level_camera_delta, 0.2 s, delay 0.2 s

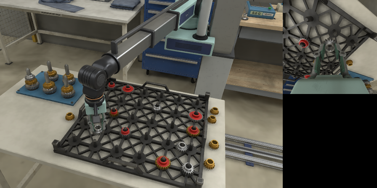R -147 642 637, 0 100 0, -97 0 -24, 30. Base. Camera 736, 2 60 80, 100 -4 0

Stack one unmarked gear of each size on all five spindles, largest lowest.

R475488531500497500486 B500500500
